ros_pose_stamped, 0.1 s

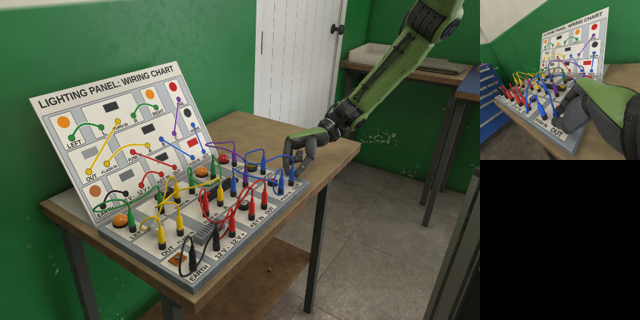R 235 -368 875, 49 56 -66, 80 -60 9, 0, tips 18 35 123, 16 56 125, 7 45 63, -10 43 55. Camera 616 352 1332, -28 -84 -47, -95 32 1
pose: {position: {x: 0.2347, y: -0.3678, z: 0.8752}, orientation: {x: -0.806, y: -0.425, z: -0.384, w: 0.147}}
gripper: {position: 0.0005}
thumb: {thumb_x: 0.0181, thumb_y: 0.0351, thumb_z: 0.1234}
index: {index_x: 0.0162, index_y: 0.0564, index_z: 0.1252}
middle: {middle_x: 0.0068, middle_y: 0.0448, middle_z: 0.0632}
ring: {ring_x: -0.0099, ring_y: 0.0428, ring_z: 0.0555}

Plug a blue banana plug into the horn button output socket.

pose: {position: {x: 0.2342, y: -0.3678, z: 0.8764}, orientation: {x: -0.806, y: -0.425, z: -0.385, w: 0.146}}
gripper: {position: 0.0002}
thumb: {thumb_x: 0.0181, thumb_y: 0.0481, thumb_z: 0.1194}
index: {index_x: 0.0182, index_y: 0.0424, index_z: 0.1202}
middle: {middle_x: 0.0068, middle_y: 0.0443, middle_z: 0.0631}
ring: {ring_x: -0.0099, ring_y: 0.0429, ring_z: 0.0554}
